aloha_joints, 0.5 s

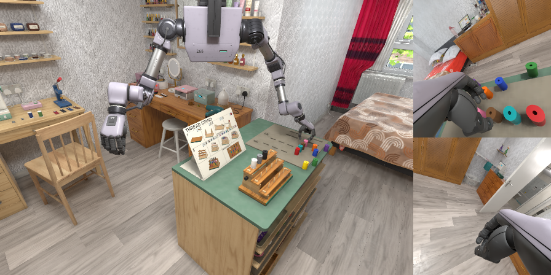R joints 11 25 104 18 -78 14, 529 -409 1057, 0 0 -100, 99 -14 0, 3, tips 15 37 125, 21 56 125, 5 55 125, -12 57 122, -30 57 109. L joints -46 41 84 -15 -37 112, 136 619 830, 0 -1 -100, -35 -94 1, 39, tips 15 -20 125, 23 -74 126, 5 -74 126, -11 -40 66, -27 -38 59. Torso joints 783. Base. Camera 1251 -177 1510, -86 11 -49, 12 99 2
[-0.809, 0.718, 1.458, -0.261, -0.650, 1.963, 0.40, 0.015, -0.020, 0.125, 0.023, -0.074, 0.126, 0.005, -0.074, 0.126, -0.011, -0.040, 0.066, -0.027, -0.038, 0.059, 0.188, 0.437, 1.820, 0.320, -1.359, 0.237, 0.04, 0.015, 0.037, 0.125, 0.021, 0.056, 0.125, 0.005, 0.055, 0.125, -0.012, 0.057, 0.122, -0.030, 0.057, 0.109, 0.783, 0.000, 0.000, 0.000]

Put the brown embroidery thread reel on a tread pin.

[-0.752, 0.665, 1.377, -0.307, -0.616, 1.956, 0.40, 0.015, -0.020, 0.125, 0.023, -0.074, 0.126, 0.005, -0.074, 0.126, -0.011, -0.040, 0.066, -0.027, -0.038, 0.059, 0.188, 0.438, 1.820, 0.320, -1.358, 0.237, 0.04, 0.014, 0.038, 0.124, 0.021, 0.056, 0.125, 0.005, 0.056, 0.125, -0.012, 0.057, 0.122, -0.030, 0.057, 0.109, 0.783, 0.000, 0.000, 0.000]
